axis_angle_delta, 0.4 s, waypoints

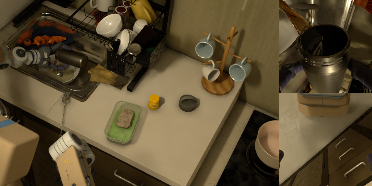R 283 28 968, 0 0 -100, 0 100 0, 126, tips 0 -74 146, 0 74 147. L 361 739 887, 89 23 -40, 27 44 85, 59, tips 0 38 146, 0 -38 146. Camera 163 -706 2340, 23 61 -76, 96 -28 7

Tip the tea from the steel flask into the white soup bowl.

right position: 0.0 0.1 0.0; rotation: 0.67 -0.74 0.04 0.1
left position: 0.0 0.7 0.2; rotation: -0.90 -0.25 0.36 10.2; gripper: 4.5; thumb: 0.0 -2.8 -0.8; index: 0.0 4.1 -1.4
